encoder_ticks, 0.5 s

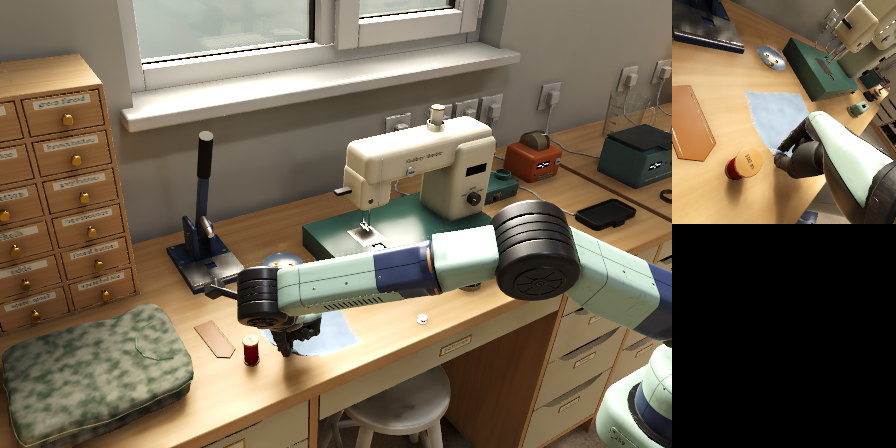R joints 23 64 -20 48 -18 82 112, 527 -445 15, -1 -1 -100, -80 -61 1, 0, tips 15 39 125, 16 56 127, 6 44 75, -10 40 66, -21 39 59. Camera 887 263 771, -46 -72 -53, -85 52 3
2315,2774,1819,2597,1846,2985,3328,0,15,39,125,16,56,127,6,44,75,-10,40,66,-21,39,59

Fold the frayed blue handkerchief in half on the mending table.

2316,2777,1822,2598,1850,2982,3327,0,16,55,120,19,37,120,6,44,72,-10,40,63,-21,39,57
